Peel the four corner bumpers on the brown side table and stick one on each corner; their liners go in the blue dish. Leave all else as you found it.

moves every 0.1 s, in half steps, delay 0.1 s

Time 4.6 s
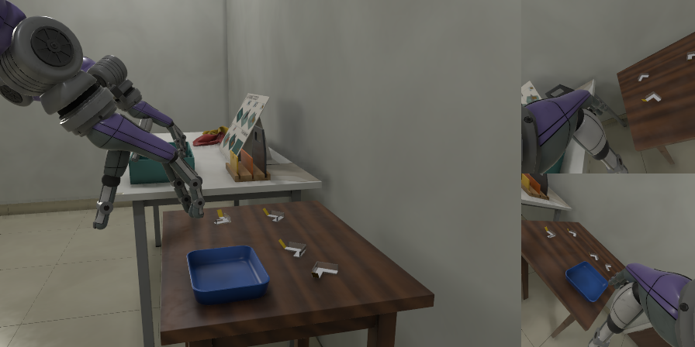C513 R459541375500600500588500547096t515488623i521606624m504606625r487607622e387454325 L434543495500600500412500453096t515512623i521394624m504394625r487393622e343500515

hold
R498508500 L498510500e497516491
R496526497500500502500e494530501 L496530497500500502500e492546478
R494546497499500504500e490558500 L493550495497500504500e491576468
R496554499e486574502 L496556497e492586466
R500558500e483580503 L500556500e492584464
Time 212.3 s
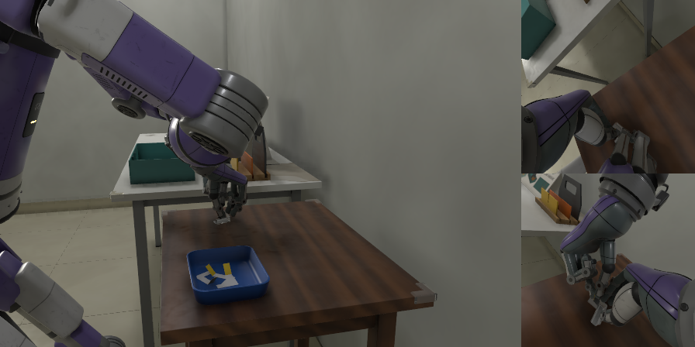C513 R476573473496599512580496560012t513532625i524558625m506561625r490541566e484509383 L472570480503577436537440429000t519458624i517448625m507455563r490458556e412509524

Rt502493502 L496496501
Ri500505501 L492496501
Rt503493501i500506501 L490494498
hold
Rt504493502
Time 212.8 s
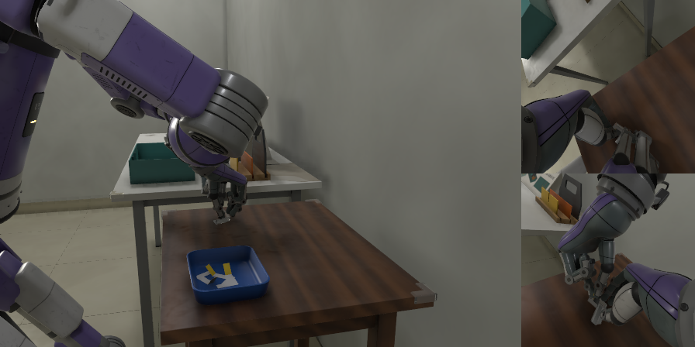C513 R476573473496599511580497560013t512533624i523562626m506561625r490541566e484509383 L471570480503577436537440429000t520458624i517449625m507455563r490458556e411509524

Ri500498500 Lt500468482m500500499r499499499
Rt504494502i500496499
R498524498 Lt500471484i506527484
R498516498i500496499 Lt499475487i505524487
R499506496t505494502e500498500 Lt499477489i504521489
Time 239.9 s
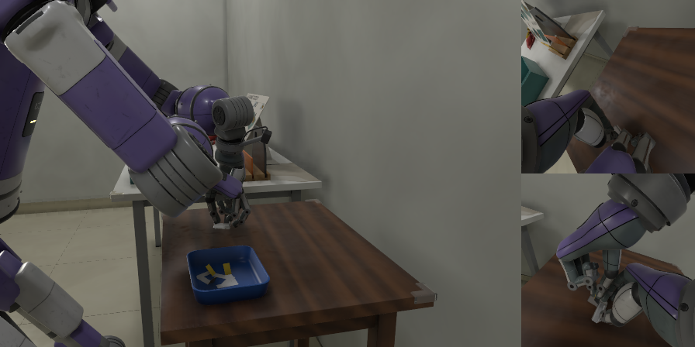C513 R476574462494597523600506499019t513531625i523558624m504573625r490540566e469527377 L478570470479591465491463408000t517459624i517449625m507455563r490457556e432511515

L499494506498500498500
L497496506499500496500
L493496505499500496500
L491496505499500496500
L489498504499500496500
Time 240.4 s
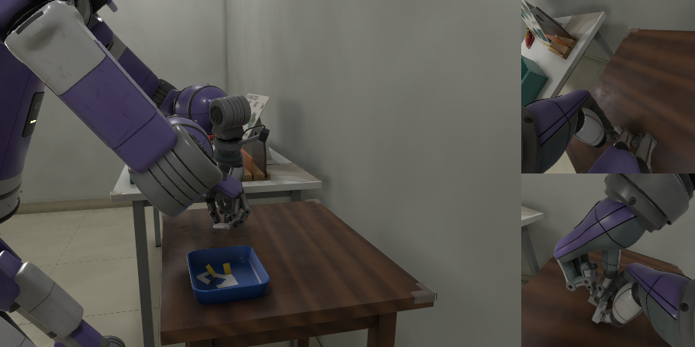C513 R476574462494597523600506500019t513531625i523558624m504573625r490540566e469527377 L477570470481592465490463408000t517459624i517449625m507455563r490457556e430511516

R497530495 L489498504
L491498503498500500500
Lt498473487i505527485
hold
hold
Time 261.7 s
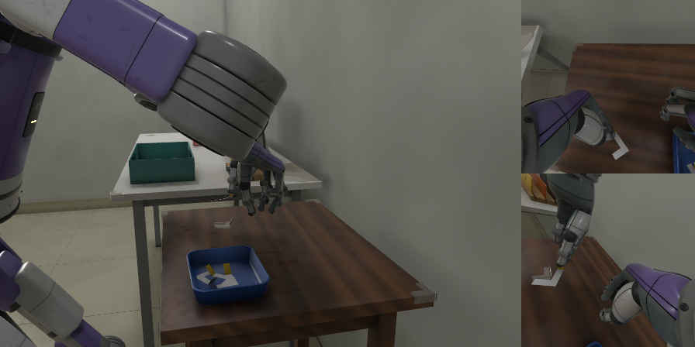C513 R496557431496600498577504563019t514533625i524561625m504573625r490540566e487500341 L482556458465576445447435445000t516456623i516446625m507455563r490457555e428505521

R555480406491468505500 L505492434497534483500
R552484410491470505500 L505494436496532485500
R554484410493470505500e478442441 L507496436495532485500
R554486410493468505500 L505498436495532485500
R555484408491468503500 L505498436495532485500
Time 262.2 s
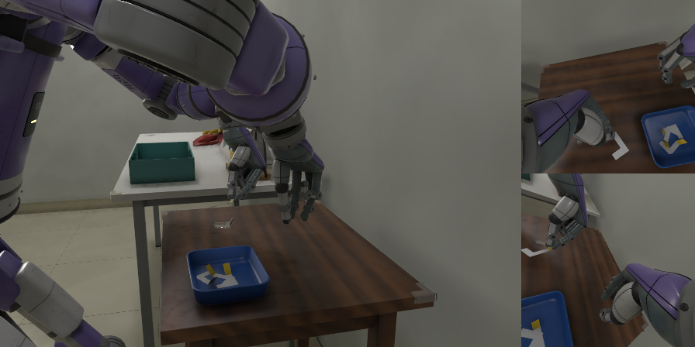C513 R510552406494599489556512582019t514533625i524561625m504573625r490540566e482484320 L483554441461579454425443466000t516456623i516446625m507455563r490457555e436510514

R551486407491468505500 L505500436495532485500
R553486406491468505500 L507500436496532485500
R552488410493468505500 L505502436496532485500e530508469
R550488411493470505500 L505504436495532485500e528506468
R547488415491470503500 L505508436495532485500
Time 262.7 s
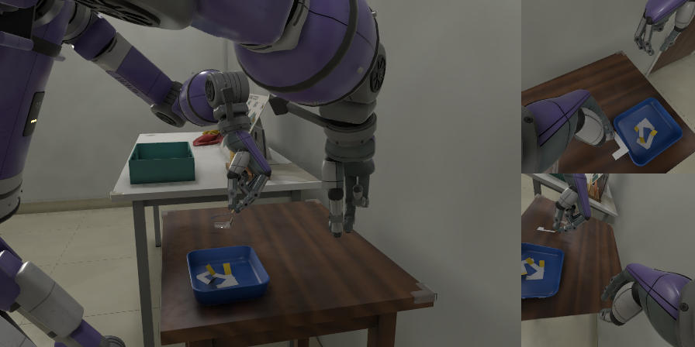C513 R525548381495598481530520593019t514533625i524561625m504573625r490540566e477476312 L484554424459584463412454493000t516456623i516446625m507455563r490457555e443513505

R541490430493474503500 L504520440496530485500
R529494448493482503500 L503532448496526487500
R515496472496490501500 L501544470497516491500
R506498491 L499546492
L498534500
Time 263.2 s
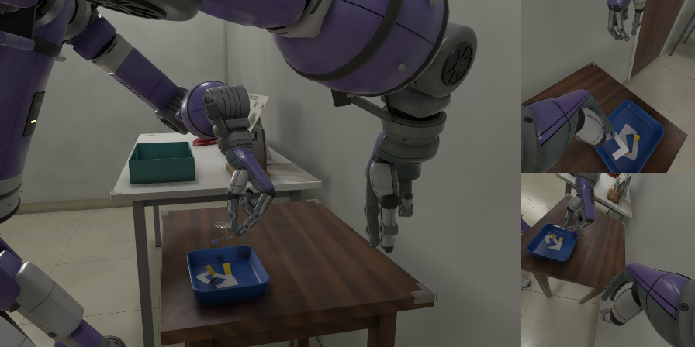C513 R534545364497597476511525596019t514533625i524561625m504573625r490540566e478476312 L486561411461587470408464517000t516456623i516446624m507455563r490457555e447517497

hold
L500502500500500500500
L500500500
Lt500495498i501506497
Lt500498499i500502499
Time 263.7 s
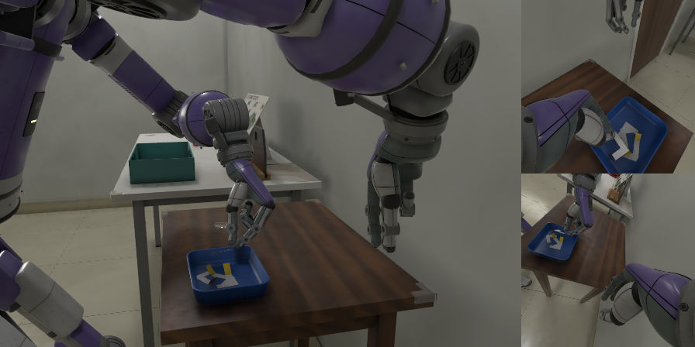C513 R534545364497597475511525596019t514533625i524561625m504573625r490540566e478476312 L485565411461587470408465518000t516456623i516446624m507455563r490457555e446518496

Lt500501500i500499500
Lt500501500i500499500
Lt500502500i500498500
Lt500502500i499498500
Lt500507500i499495500m500500502r500501502
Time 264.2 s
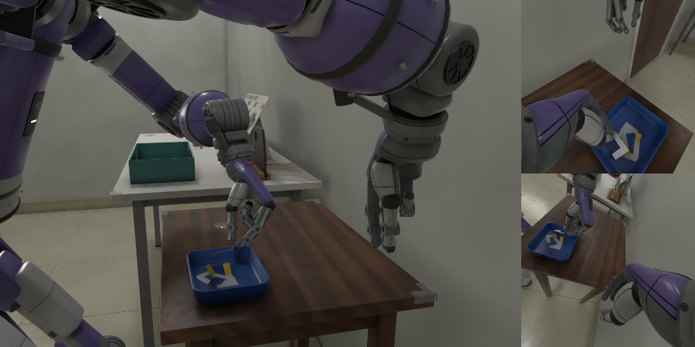C513 R534545364497597475511525596019t514533625i524561625m504573625r490540566e478476312 L486565411461587470408465517000t515458623i516444624m507455563r490457555e446518496

Lt500508501i499495501r500501505
Lt500507501m500501507r500501506
Lt500505501m500501504r500501505
Lm500501507r500501505
Lm499500505r500501504
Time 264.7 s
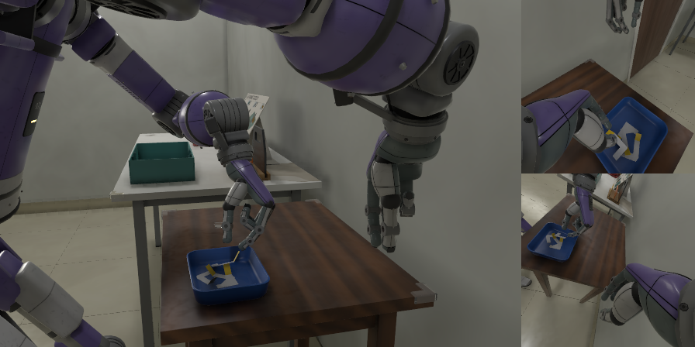C513 R534545364497597475511525596019t514533625i524561625m504573625r490540566e478476312 L486565411461587470408465517005t515467624i515438625m507456568r490458561e446518496

L500498500m499500505r500501503
L500486500
L500474500
L500468500
L500468500
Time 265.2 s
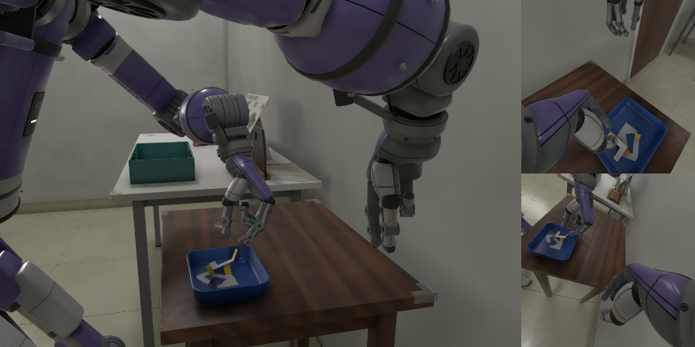C513 R534545364497597475511525596019t514533625i524561625m504573625r490540566e478476312 L485562411461587470408465517006t515468624i515438625m506456574r490460565e446517497

L500482500
hold
hold
hold
hold
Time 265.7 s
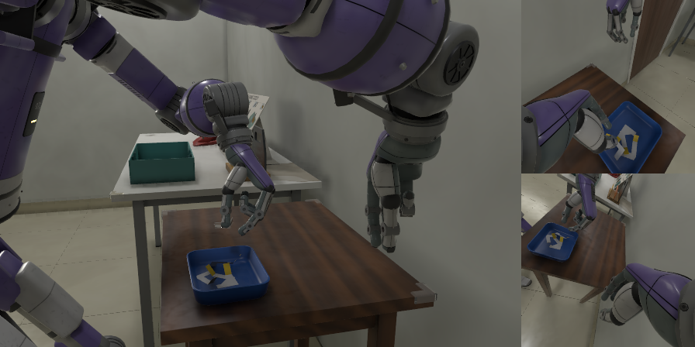C513 R534545364497597475511525596019t514533625i524561625m504573625r490540566e478476312 L485558411461587470408465517006t515468624i515438625m506456574r490460566e448516497

L500498500
L498498498
hold
hold
hold
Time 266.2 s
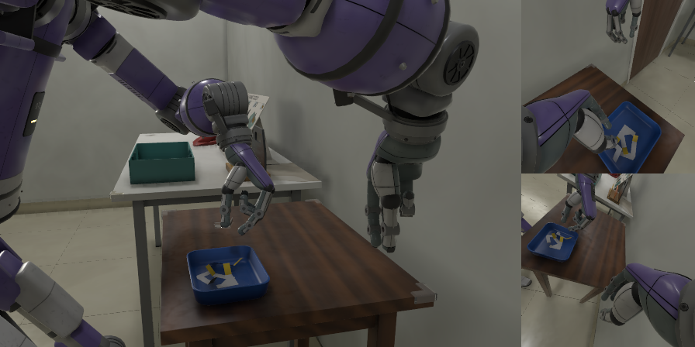C513 R534545364497597475511525596019t514533625i524561625m504573625r490540566e478476312 L485558410461587470408465517006t515468624i515438625m506456574r490460566e448516497

Li500499500
Lt499506502i500492502m500500506
Lt499520502i500479502m499497522
Lt500533501i503469501m499475544
Lt501536497i506470498m499449544
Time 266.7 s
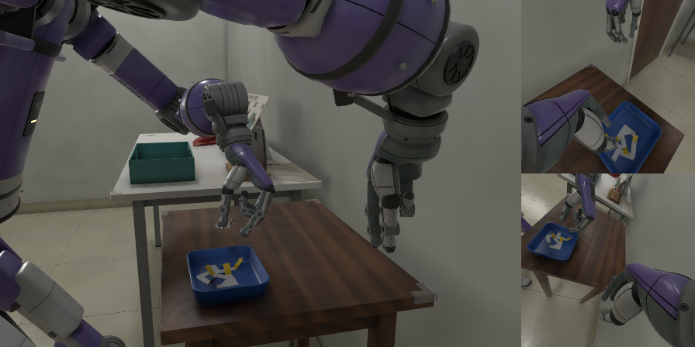C513 R534545364497597475511525596019t514533625i524561625m504573625r490540566e478476312 L485558410461587470408465517018t514475626i515429627m506457582r490460566e448516497

Lt501526496i506478497m501442526
Lt500513497i505487497
Lm501482499
hold
L500496502t500497501i501503501m500504500
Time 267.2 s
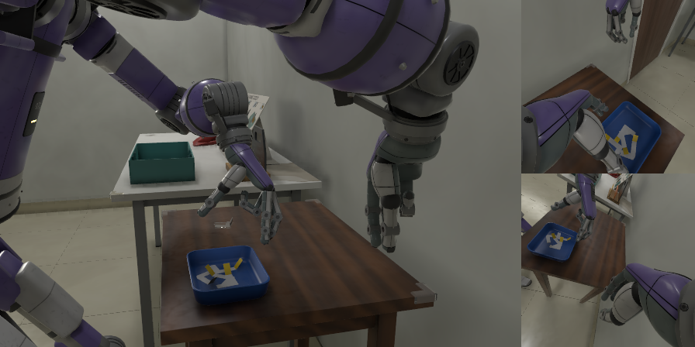C513 R534545364497597475511525596019t514533625i524561625m504573625r490540566e478476312 L485558410461587470408465517096t515512623i523394624m506395625r490460566e448516497

L499486504500504500500t500491501i501509501m500511500e509486508
L496478510500512498500t500489501i500511501m500512500
L493488517503522496500t500488500i500512500m500512500
L492502523505530497500t500489500i500511500m500512500
L489510527505536497500t500488500i500511500m500512500
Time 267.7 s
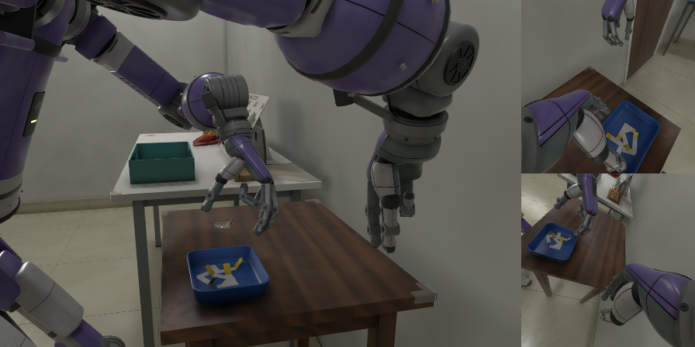C513 R534545364497597475511525596019t514533625i524561625m504573625r490540566e478476312 L484555413460588475409466525079t515501624i524406626m506407625r490460566e449513499

L489512527503538496500t500486500i500511500m501512500
L489514529505538495500t500488500i500511500m501512500
L489514529505536495500t500489500i500512500m500512500
L489516531505538495500t500491500i500512500m500512500
L489516529505538495500t500491500i500513500m500512500
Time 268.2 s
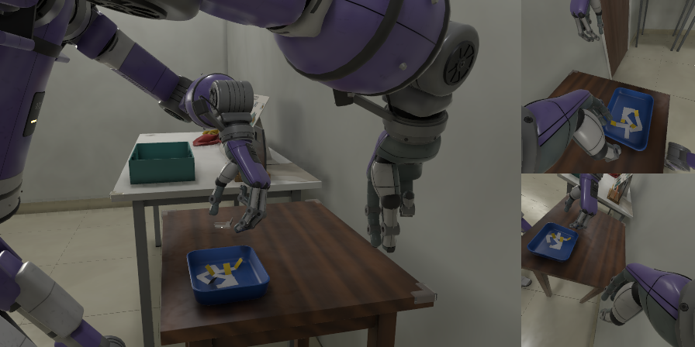C513 R534545364497597475511525596019t514533625i524561625m504573625r490540566e478476312 L481558421458590493421468553042t515482624i524424626m507426625r490460566e448509504

L487516528505536497500t500490500i500511500m500507500
L487516528505536497500t500490500i500506500m500505500
L487516528503538494500t500498499i500503499m500502499
L489516529503538494500t500495498i499505498m500506498r500500499
L489516529503538496500t500498500i500501500m500502500r500500501
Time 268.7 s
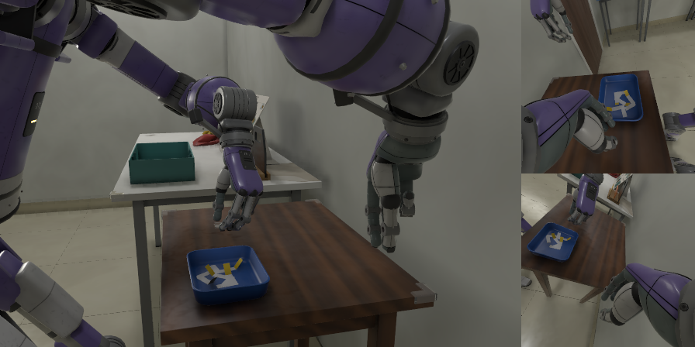C513 R534545364497597475511525596019t514533625i524561625m504573625r490540566e478476312 L478563429463592510443469576016t515469624i524439626m506438625r490460566e447507508

L489514527503538496500t500497500i500501500r499500500
L491512529503538496500t501494499i500502500m500501500r500500498
L491510527501536496500t500501500i500499500m500499500r500500501e502486511
L491510527498538498500t500498500i500501500m500501500r501500500
L494510525498538498500t499502502i500498501m500499501r500500502
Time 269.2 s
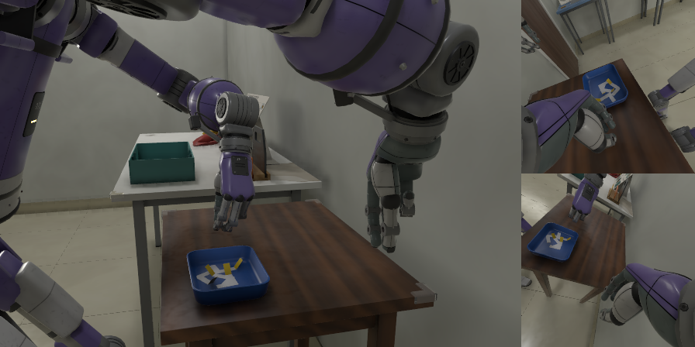C513 R534546364497597475511525596019t514533625i524561625m504573625r490540566e478476312 L476566437473593523471469590008t516464623i523442625m506441625r490460565e446504511

L496508526498538498500t500501501
L496508524498538500500m500499500
L496506524496538499500
L496504524496538499500
L498502524494538499500
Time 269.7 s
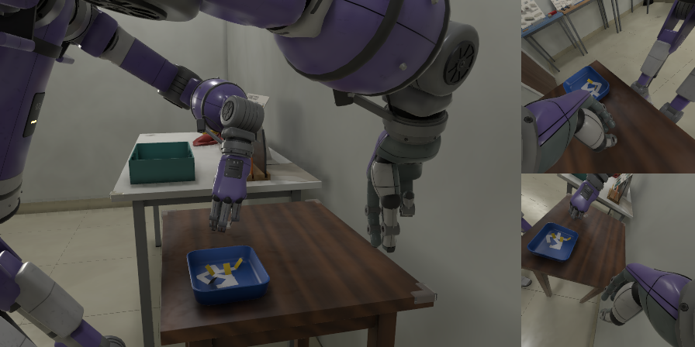C513 R534545364497597475511525596019t514533625i524561625m504573625r490540566e478476312 L475569444484594529504471596012t515467625i523440626m507440625r490460566e446502512

L501502520496534501500
L500502512498520502500
hold
hold
L500500502500502500500
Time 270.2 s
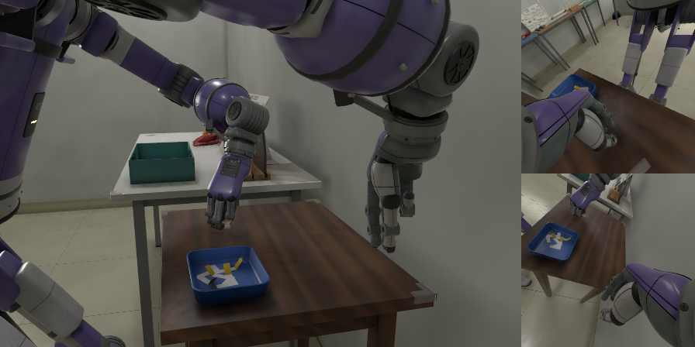C513 R534545364497597475511525596019t514533625i524561625m504573625r490540566e478476312 L475569448490595529526475593012t515467625i523440626m507440625r490460566e446502513

L500502510498516500500
L501502518494530501500
L502500521493536503500
L502498521493536503500
L502498521491538503500
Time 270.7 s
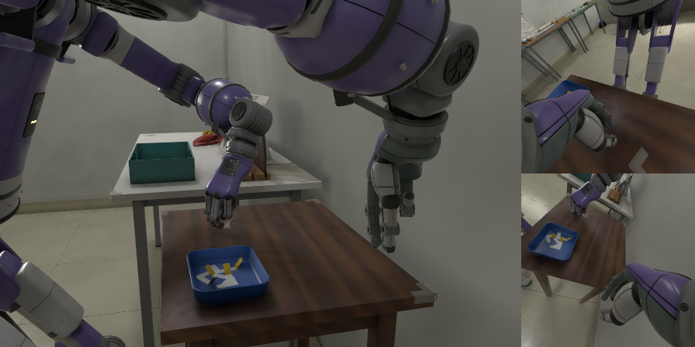C513 R534545364497597475511525596019t514533625i524561625m504573625r490540566e478476312 L475569451495596527542478588012t515467625i523440626m507440625r490460566e446501513

L504498521491536503500e509490497
L505498519491536503500e511488496
L505498519491536503500
L505498519491536505500
L506498521493538505500
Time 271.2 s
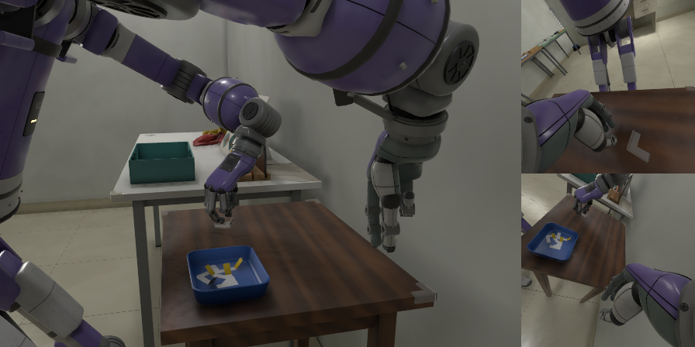C513 R534545364497597475511525596019t514533625i524561625m504573625r490540566e478476312 L476569456500598519570486570012t515467625i523440626m507440625r490460566e448499512

L504496521493538505500
L505496519491536503500
L505498519491536503500
L505498519493538505500
L505498519493536505500
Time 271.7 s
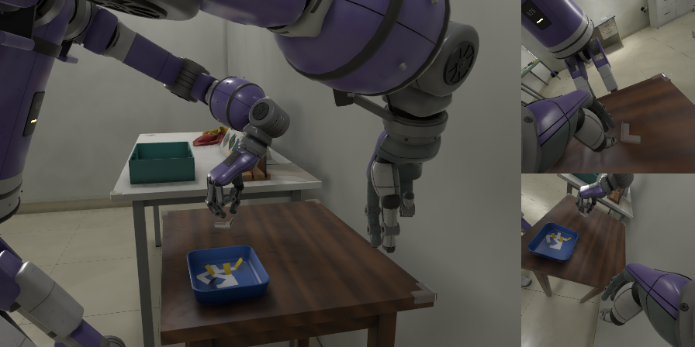C513 R534545364497597475511525596019t514533625i524561625m504573625r490540566e478476312 L478568461502599511590493542012t515467625i523440626m507440625r490460566e450498511

L507498519491536503500
L507498519491536503500
L505496519493534503500
L505498515493528503500
L504498513495522503500
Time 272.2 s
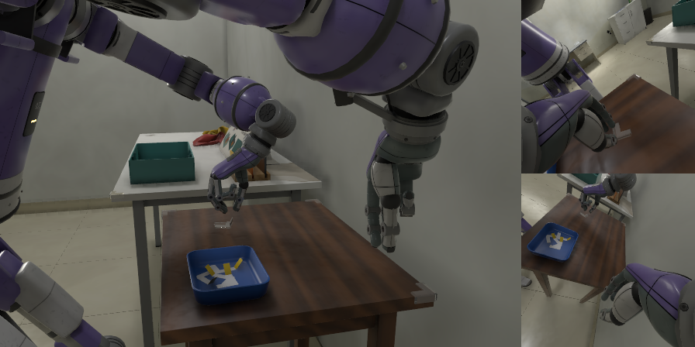C513 R534545364497597475511525596019t514533625i524561625m504573625r490540566e478476312 L479567466501600502599498511012t515467625i523440626m507440625r490460566e453497509

L501500506498512502500e506492499
hold
hold
hold
L500500502
hold
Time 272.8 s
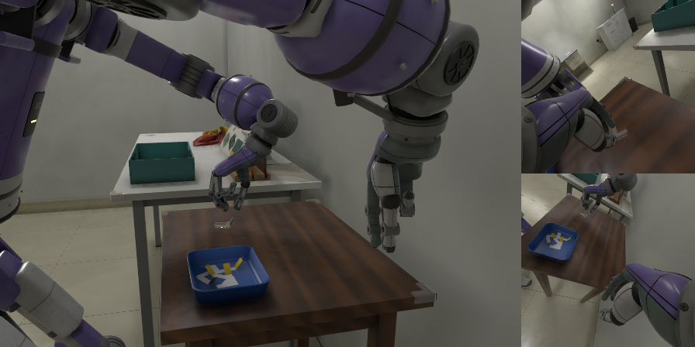C513 R534545364497597475511525596019t514533625i524561625m504573625r490540566e478476312 L480567468500600500600500500012t515467625i523440626m507440625r490460566e454496509

hold
hold
L499512506
L500524512500498500500
L500530512500496500500
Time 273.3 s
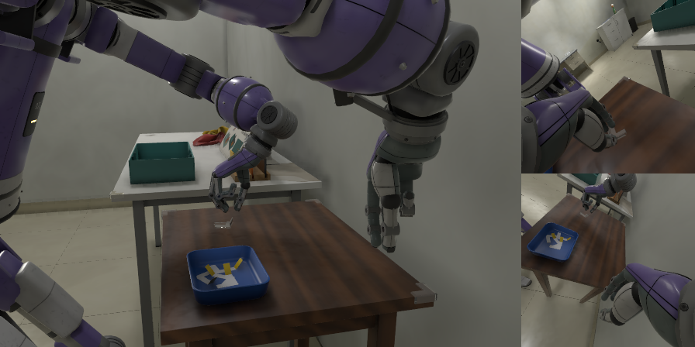C513 R534545364497597475511525596019t514533625i524561625m504573625r490540566e478476312 L479569469500600500600500500012t515467625i523440626m507440625r490460566e453496509

L501530508
L499528504
L498524502
L500514500
hold
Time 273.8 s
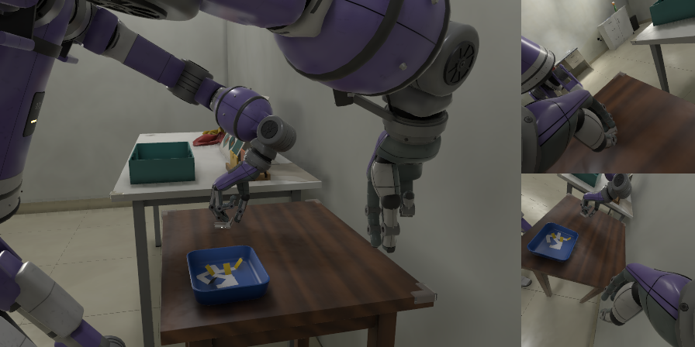C513 R534545364497597475511525596019t514533625i524561625m504573625r490540566e478476312 L479576470500600500600500502012t515467625i523440626m507440625r490460566e452499508

hold
Rt501494500i500505500m503494500 Lt500497500i500504500m500502501
Rt501492500i500508500m503497500 Lt500494500i500506500m500504501
Li500506500m500505500
Lt500495500m500506500
Lt500500499i500501499m500506499
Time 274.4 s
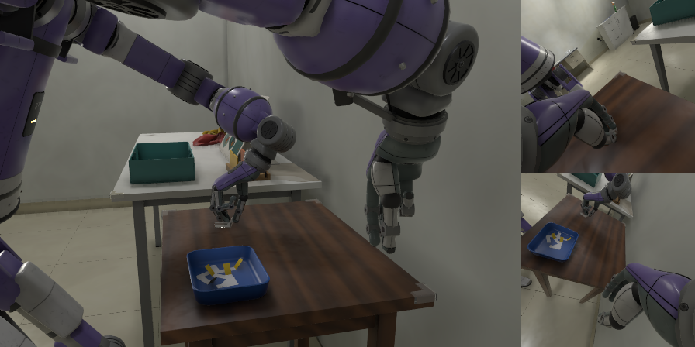C513 R534545364497597475511525596029t515525625i524569625m507569625r490540566e478476312 L479576470500600500600500502005t515463625i524444627m507443626r490460566e452500508

Lt500498499i500504498m500501499
Lt500492497i499507497m499502498r500500499
Lt501490497i499507498m499502498r500500497
hold
Lt501490497i498507498m500503499r500500497
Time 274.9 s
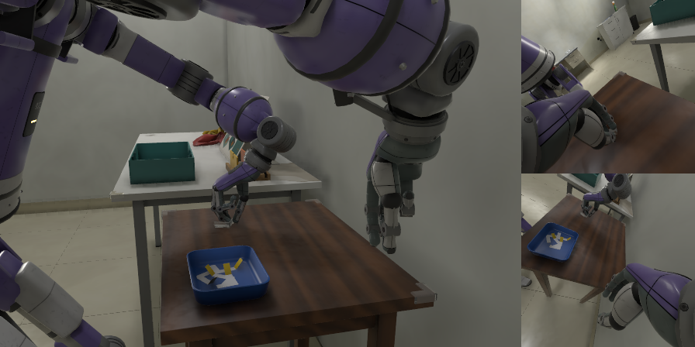C513 R534545364497597475511525596030t515525625i524569625m507569625r490540566e478476312 L479576470500600500600500502002t515462624i524445626m506446625r490460565e453500508

Lt501489497i498508498m500504499r500500497
Li498508497m500504498r500500497
L500500500t502487496i498509497m500505498r500500497
hold
Lt503485494i498510496m499506497r500499497
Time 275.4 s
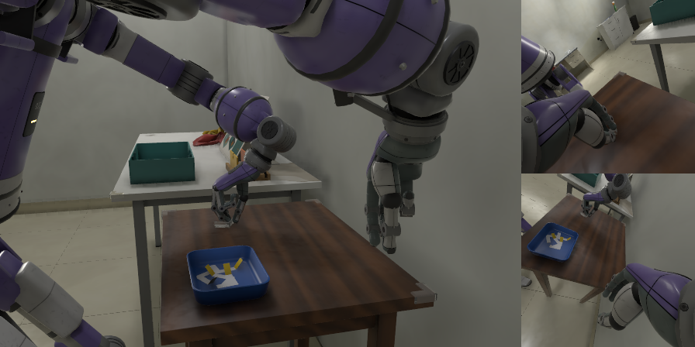C513 R534545364497597475511525596030t515525625i524569625m507569625r490540566e478476312 L479576470500600500600500502001t514462624i524445626m506446625r490460560e453500508

hold
hold
R500486502500498500500 L500478500r500499498
R497474504502496498500 L500456498500500498500
R494470509507490497500 L498444487500504490500
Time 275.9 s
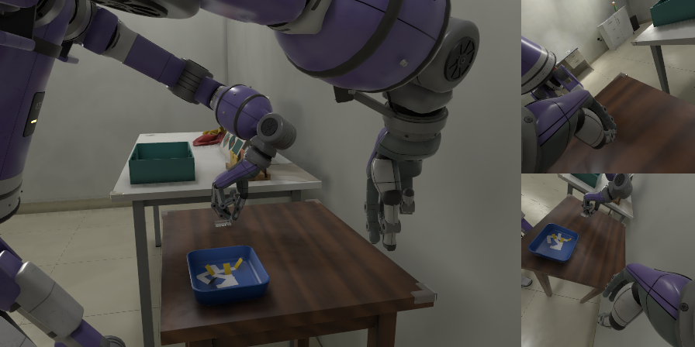C513 R534544364497597475510525596030t515525625i524569625m507569625r490540566e478476312 L480573470500600500600500502000t515460624i524447625m506446625r490458557e452499508

R491476515509484495500e499488496 L494450477499508480500
R489480518511478494500 L492464466501510472500
R488482520513476494500 L491480460500512467500e494486513
R488486520515476496500 L491490458500512467500
R488486520515476495500 L491492458498514467500
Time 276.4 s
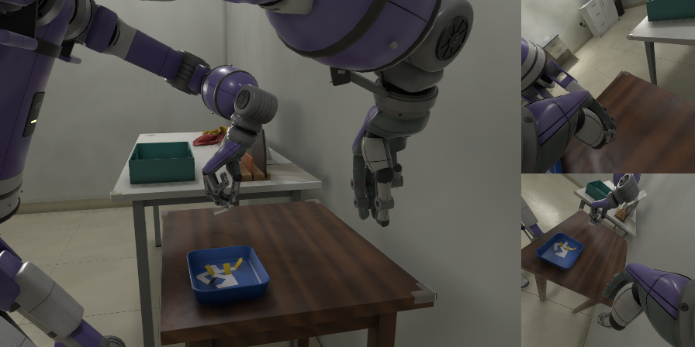C513 R532538369505599485494515599030t515525625i524569625m507570625r490540566e476473310 L479563462523597499597477494000t515460623i524447625m506446625r490458556e450494514

R486486520513476494500 L491494458498514467500
R486486522513474494500 L491496458498514465500t502487496r500499500
R488486522513476494500 L491498458500512465500
R488488520515476495500 L491500458500512465500
R488488520515476495500 L491500458498514465500
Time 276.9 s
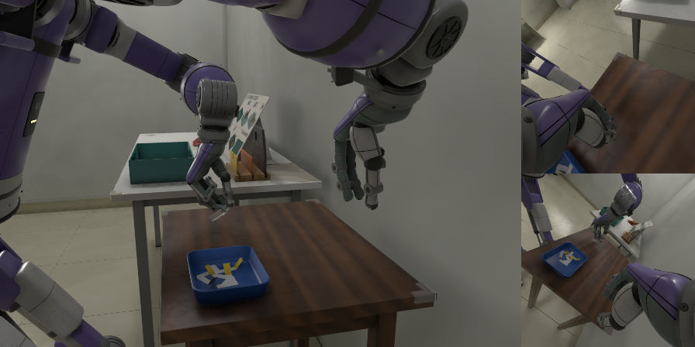C513 R529534375513599500472504596030t515525625i524569625m507570625r490540566e475475309 L478561451552585494583448483000t515460624i524447625m506446625r490457556e450495513

R488488520513476496500 L491500460498514467500
R488486520513474494500 L493500458498514465500
R488486520513474494500 L493500458500514465500
R488488520513476494500 L495500461500514465500
R488488520515476495500 L494500462498514465500
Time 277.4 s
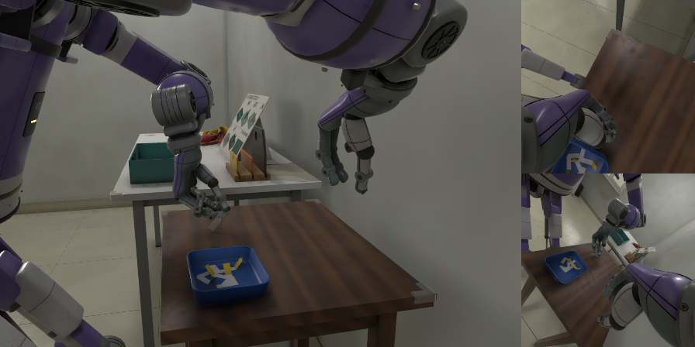C513 R526530381516597516450494587030t515525625i524569625m507570625r490540566e476476310 L477561439575564485560424474000t515460624i524447625m506446625r490457556e451501509

R488488520515476496500 L498498465496514467500
R488486520513476494500 L500496467496514465500
R490488521513476494500e508500510 L503494472496514465500
R490488521513476494500 L505494472496514467500
R490488521513476494500 L508492475494514466500
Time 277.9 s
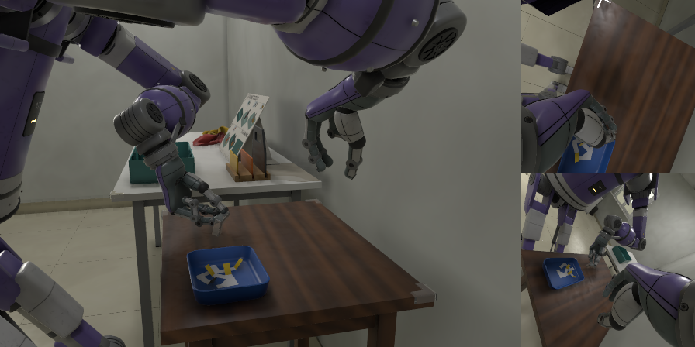C513 R523527387515593532432487572030t515525625i524569625m507570625r490540566e477478312 L477559430589537472529409471000t515460624i524447625m506446625r490457556e450507504

R488490520513476496500 L510492479494516466500
R490488521513476494500 L511490484493516468500e499502504
R490488521513476494500 L515486486491516468500e499496506
R490486523515474495500 L518484489489518468500
R490486521515476495500 L521482494491518468500
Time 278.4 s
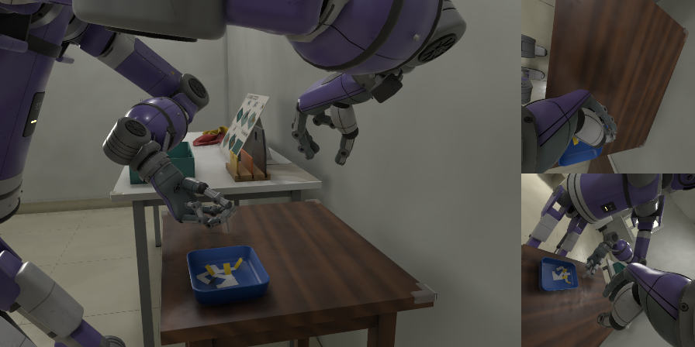C513 R520523393511588547417483553030t515525625i524569625m507570625r490540566e480479315 L481554424590507458496403475000t515460624i524447625m506446625r490457556e450509503

R490490521513476494500 L525480498489518470500
R490490521513476494500 L528476501489520472500e480486531
R490488523513476494500 L532474505487520471500e471488538
R490488523513476494500 L534474512487520471500e475482536
R490488521513476494500 L538470515487522471500
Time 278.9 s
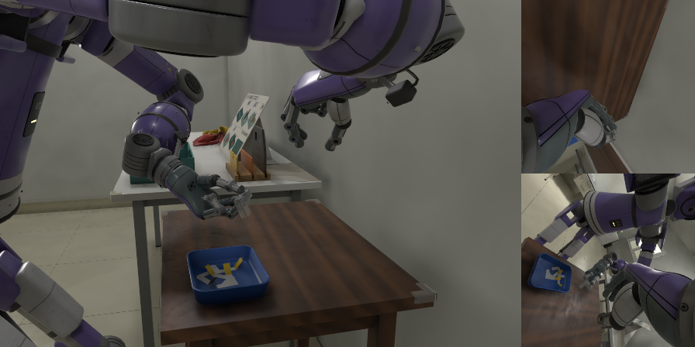C513 R517520400504580559406482530030t515525625i524569625m507570625r490540566e483481320 L488547424580478444466406489000t515460624i524447625m506446625r490457556e445506510

R490488521513476494500e516498523 L540468515486522473500
R492488523513476494500 L540468515486520473500t501487495m500507496
R492488523513476494500 L542468517484520473500
R490490523513476496500 L540468517484522473500
R490490525513476494500 L540468515486522473500
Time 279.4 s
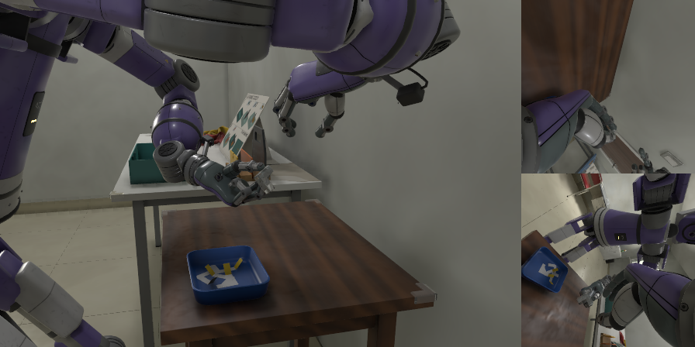C513 R514516406493572569401485506030t515525625i524569625m507570625r490540566e487482327 L498538427559452435444418510000t515460624i524447625m506446624r490457556e442500517

R489494527513476494500 L540468515486522473500
R489498531513476494500 L538468513488520476500
R490510537509482495500 L531474509489516482500
R489522541505490497500 L523480506492512486500
R490528537e508510524 L513490504495508491500
